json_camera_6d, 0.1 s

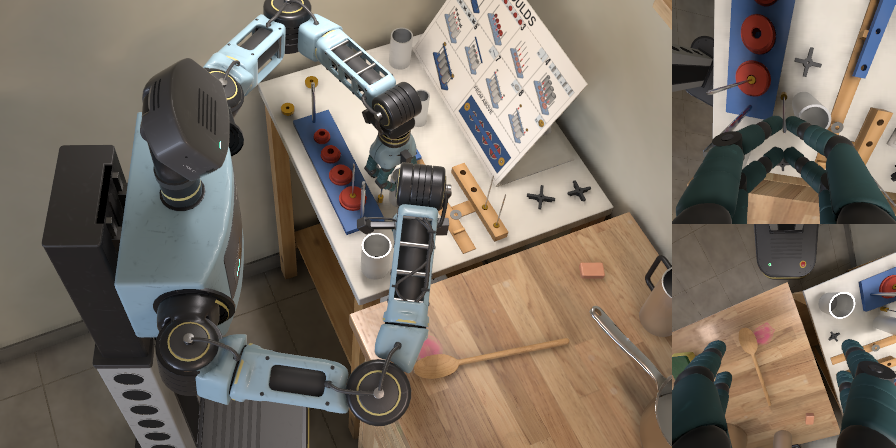R 124 62 1492, -1 53 85, -2 -85 53, 112, tips 19 -66 131, 19 66 131, -19 66 131, -19 -66 131. L 107 -92 1745, 0 53 85, 83 -47 29, 0, tips 18 8 132, 19 -8 132, -19 -8 130, -19 7 131. Base. Camera 1550, 0 -53 -85
{"right": {"position": [0.124, 0.062, 1.492], "rotation": [-1.000, 0.010, -0.013, -0.015, -0.847, 0.531], "gripper": 0.112, "thumb": [0.019, -0.066, 0.131], "index": [0.019, 0.066, 0.131], "middle": [-0.019, 0.066, 0.131], "ring": [-0.019, -0.066, 0.131]}, "left": {"position": [0.107, -0.092, 1.745], "rotation": [-0.557, -0.706, 0.438, 0.831, -0.473, 0.293], "gripper": 0.000, "thumb": [0.018, 0.008, 0.132], "index": [0.019, -0.008, 0.132], "middle": [-0.019, -0.008, 0.130], "ring": [-0.019, 0.007, 0.131]}, "base": [0.000, 0.000, 0.000]}

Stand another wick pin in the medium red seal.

{"right": {"position": [0.124, 0.062, 1.492], "rotation": [-1.000, 0.011, -0.011, -0.015, -0.848, 0.530], "gripper": 0.112, "thumb": [0.019, -0.066, 0.131], "index": [0.019, 0.066, 0.131], "middle": [-0.019, 0.066, 0.131], "ring": [-0.019, -0.066, 0.131]}, "left": {"position": [0.105, -0.101, 1.735], "rotation": [-0.557, -0.707, 0.436, 0.830, -0.473, 0.294], "gripper": 0.000, "thumb": [0.018, 0.007, 0.131], "index": [0.019, -0.006, 0.131], "middle": [-0.019, -0.007, 0.131], "ring": [-0.019, 0.007, 0.131]}, "base": [0.000, 0.000, 0.000]}
